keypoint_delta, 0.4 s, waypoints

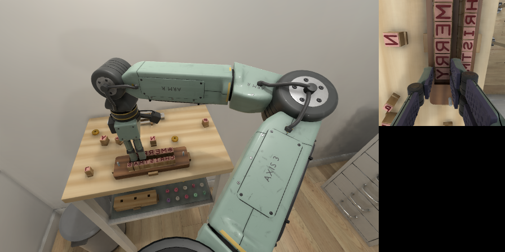R -161 419 335, 0 100 0, 20 0 -98, 25. Base. Camera 476, 0 68 73, 100 0 0

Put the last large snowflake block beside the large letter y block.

R612488590495499504506500497 B500500500
